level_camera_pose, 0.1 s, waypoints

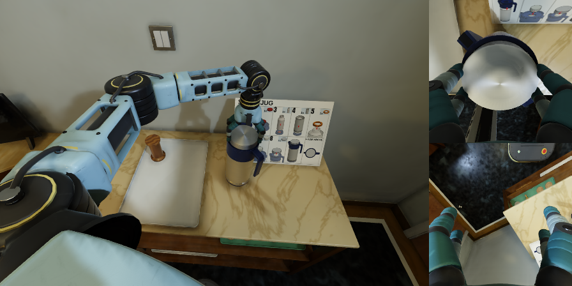R 426 320 12, 0 100 0, -83 0 56, 112, tips 19 -66 131, 19 66 131, -19 66 131, -19 -66 131. L 105 471 462, 0 100 0, 100 0 -8, 89, tips 19 52 131, 19 -53 131, -19 -53 131, -19 52 132. Base. Head 34 48. Camera 739, 0 74 67, 100 0 0
R607580253500600500417500556112t500500500i500500500m500500500r500500500 L526618366500600500600500492089t500500500i500500500m500500500r500500500 B500500500 E500500

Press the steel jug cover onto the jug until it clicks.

L526621366500600500600500492074t500472499i502545495m502545495r502457495 E498500
